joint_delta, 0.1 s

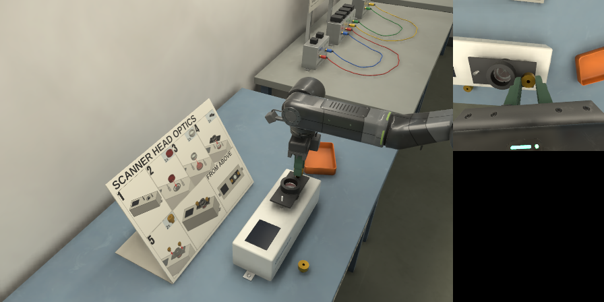R joints -9 41 51 0 89 -8, 665 32 943, -1 0 -100, 29 -96 0, 24. Torso joints 291. Base. Camera 287 805 1666, 50 -61 -62, -79 -62 -3

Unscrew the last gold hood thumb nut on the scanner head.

R499501498498497206476 B500500500
